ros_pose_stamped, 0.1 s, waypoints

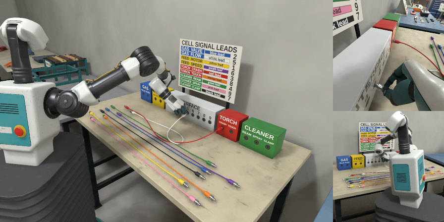R 447 -605 58, 36 -35 -87, -69 -73 0, 0, tips 17 43 122, 17 52 123, 7 44 63, -10 43 56, -22 42 51. Base. Camera -682 -648 587, 90 11 -42, 13 -99 1
pose: {position: {x: 0.4472, y: -0.6051, z: 0.0581}, orientation: {x: 0.897, y: -0.358, z: 0.241, w: 0.097}}
gripper: {position: 0.0000}
thumb: {thumb_x: 0.0169, thumb_y: 0.0428, thumb_z: 0.1219}
index: {index_x: 0.0172, index_y: 0.0520, index_z: 0.1226}
middle: {middle_x: 0.0069, middle_y: 0.0445, middle_z: 0.0628}
ring: {ring_x: -0.0104, ring_y: 0.0427, ring_z: 0.0559}
little: {little_x: -0.0220, little_y: 0.0418, little_z: 0.0510}
base: {forward: 0.0000, left: 0.0000, turn_left: 0.000}

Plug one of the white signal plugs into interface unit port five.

pose: {position: {x: 0.4485, y: -0.6090, z: 0.0571}, orientation: {x: 0.893, y: -0.368, z: 0.239, w: 0.098}}
gripper: {position: 0.0008}
thumb: {thumb_x: 0.0152, thumb_y: 0.0400, thumb_z: 0.1232}
index: {index_x: 0.0164, index_y: 0.0560, index_z: 0.1240}
middle: {middle_x: 0.0059, middle_y: 0.0435, middle_z: 0.0733}
ring: {ring_x: -0.0104, ring_y: 0.0407, ring_z: 0.0654}
little: {little_x: -0.0210, little_y: 0.0388, little_z: 0.0590}
base: {forward: 0.0001, left: 0.0004, turn_left: 0.001}
